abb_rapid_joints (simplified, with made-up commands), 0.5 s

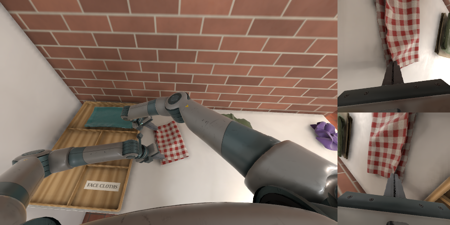R joints 69 -16 -119 47 74 -88 -117, 605 35 826, 9 -52 -85, -16 83 -53, 3. L joints 42 36 -90 119 39 -52 97, 394 5 827, 10 -52 -85, 15 -83 53, 3. Torso joints 858. Base. Head -7 51. Camera 132 -5 1578, 63 -7 -78, -11 -99 0
T_ROB_R: MoveAbsJ [69.5,-16.4,-119.5,47.2,74.3,-87.9,-117.1], v10, fine, tool0;
T_ROB_R: g_MoveTo 2.6;
T_ROB_L: MoveAbsJ [42.5,36.4,-90.3,119.1,38.6,-52.5,97.0], v10, fine, tool0;
T_ROB_L: g_MoveTo 2.6;
Set_torso [858.3];
Set_base [0.0,0.0,0.0];
Set_head [-6.5,50.6];

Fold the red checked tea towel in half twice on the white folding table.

T_ROB_R: MoveAbsJ [68.9,-17.6,-119.5,45.3,74.3,-87.9,-117.7], v20, fine, tool0;
T_ROB_R: g_MoveTo 5.8;
T_ROB_L: MoveAbsJ [42.3,36.7,-91.2,119.8,37.3,-52.2,98.2], v10, fine, tool0;
T_ROB_L: g_MoveTo 0.0;
Set_base [0.2,0.0,0.0];
